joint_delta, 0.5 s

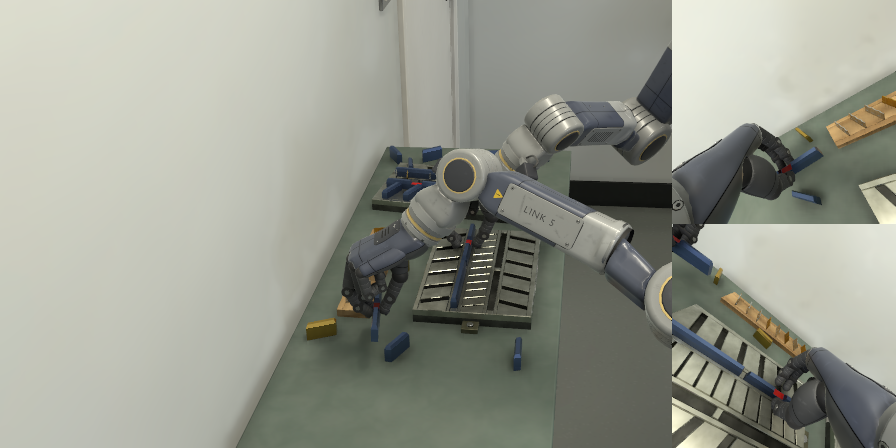R joints 9 32 -64 95 -7 -86 56, 488 8 38, 8 -3 -100, 100 -1 8, 17, tips 16 31 124, 24 63 126, 6 63 126, -10 41 62, -22 40 56. L joints 55 47 -71 92 24 -71 34, 577 281 75, 8 1 -100, -98 -17 -8, 5, tips 15 -36 124, 23 -56 126, 7 -56 125, -10 -43 55, -22 -42 50. Torso joints 646. Base. Camera 305 1344 759, 26 -85 -45, -97 -25 -8

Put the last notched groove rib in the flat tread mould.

R547515516566555478406504t499498501i500501500m500501500r500500503l501500503 L500499499506498496503495t501488496i500506498m499506497r500500500l500500500 B500500500
